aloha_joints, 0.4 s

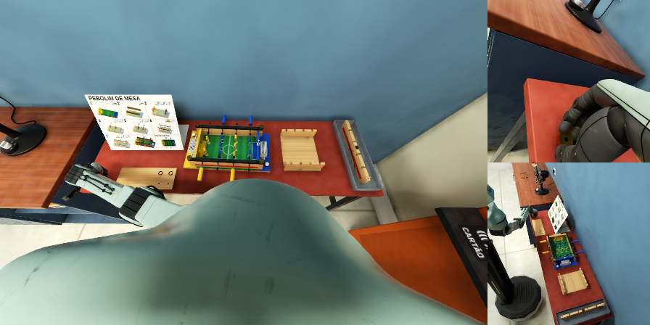R joints -77 48 37 -13 -50 23, 270 764 20, 0 0 -100, 50 87 0, 18, tips 20 37 148, 30 74 149, 7 74 149, -13 50 69. Torso joints 666. Base. Head 10 62. Camera 93 11 807, 46 8 -88, 17 -99 0
[-1.349, 0.839, 0.644, -0.232, -0.873, 0.397, 0.16, 0.020, 0.037, 0.148, 0.030, 0.074, 0.149, 0.007, 0.074, 0.149, -0.013, 0.050, 0.069, 0.666, 0.000, 0.000, 0.000, 0.173, 1.083]

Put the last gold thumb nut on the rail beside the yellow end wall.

[-1.350, 0.818, 0.771, -0.215, -0.977, 0.369, 0.03, 0.021, 0.049, 0.144, 0.029, 0.068, 0.147, 0.007, 0.068, 0.147, -0.013, 0.052, 0.067, 0.666, 0.000, 0.000, 0.000, 0.174, 1.083]
